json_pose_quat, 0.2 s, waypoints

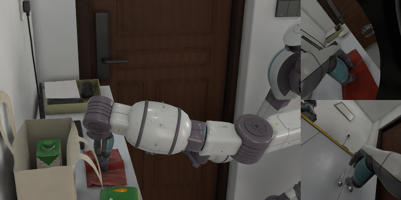R 737 -216 805, 95 -17 -27, 27 -5 96, 48, tips 21 24 153, 30 92 154, 6 93 154. L 959 202 976, 1 0 -100, -2 100 0, 23, tips 21 -36 153, 30 -80 155, 6 -79 154. Camera 1044 1404 1679, -18 -91 -37, -98 19 1
{"right": {"position": [0.737, -0.216, 0.805], "rotation": [0.463, 0.611, 0.512, 0.386], "gripper": 0.048, "thumb": [0.021, 0.024, 0.153], "index": [0.030, 0.092, 0.154], "middle": [0.006, 0.093, 0.154]}, "left": {"position": [0.959, 0.202, 0.976], "rotation": [0.003, -0.012, 1.000, 0.000], "gripper": 0.023, "thumb": [0.021, -0.036, 0.153], "index": [0.030, -0.080, 0.155], "middle": [0.006, -0.079, 0.154]}}

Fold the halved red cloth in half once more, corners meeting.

{"right": {"position": [0.738, -0.216, 0.804], "rotation": [0.463, 0.612, 0.513, 0.385], "middle": [0.006, 0.092, 0.154]}, "left": {"position": [0.960, 0.204, 0.964], "rotation": [0.000, -0.012, 1.000, 0.003], "gripper": 0.018, "thumb": [0.022, -0.041, 0.153], "index": [0.030, -0.083, 0.154], "middle": [0.006, -0.074, 0.154]}}
